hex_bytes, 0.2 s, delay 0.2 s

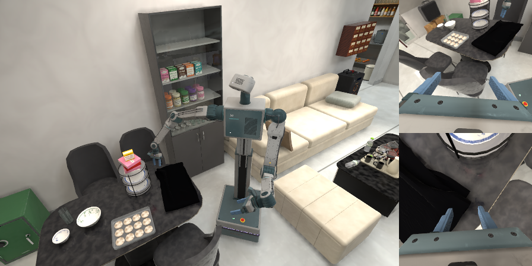R -526 1338 1513, -1 95 -30, -89 12 43, 56. L 140 1063 775, -79 56 23, 45 29 85, 110. Camera 2162, -4 55 83, 100 8 0

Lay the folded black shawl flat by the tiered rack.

7F280180A8318649CA7D5800800800800800800000
